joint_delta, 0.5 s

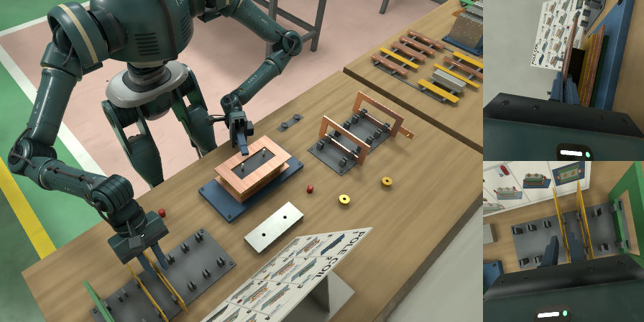R joints 43 49 -31 90 49 -79 20, 586 -373 96, 50 0 -87, 0 -100 0, 20. L joints 47 37 -97 115 -56 -56 16, 454 7 80, 86 -50 0, 0 0 -100, 5. Torso joints 416. Base. Camera 941 -453 868, -46 43 -78, 67 75 1

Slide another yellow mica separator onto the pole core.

R499497498494496506498480 L488494498480472502519495
